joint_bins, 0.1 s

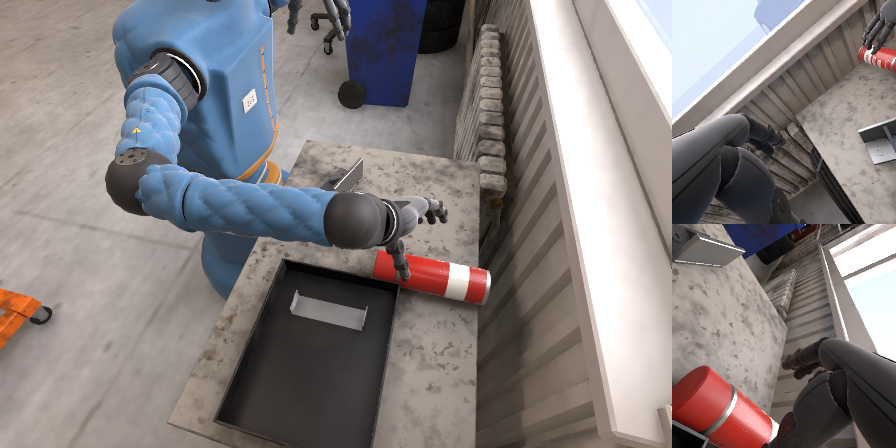R joints 118 64 -107 69 137 -60 -95, 650 -428 940, 44 0 -90, 16 98 8, 96, tips 17 -13 122, 29 106 123, 6 107 125, -18 107 121. L joints 130 6 -66 115 92 -115 107, 365 -26 1109, 0 0 -100, -100 0 0, 96, tips 17 13 122, 29 -106 123, 6 -107 125, -18 -107 121. Torso joints 227. Camera 627 -788 1439, -19 59 -79, 97 26 -5

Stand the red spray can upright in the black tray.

131 123 122 122 132 123 117 255 128 128 128 128 128 128 128 128 128 128 128 128 128 128 128 128 128 128 128 255 128 128 128 128 128 128 128 128 128 128 128 128 127
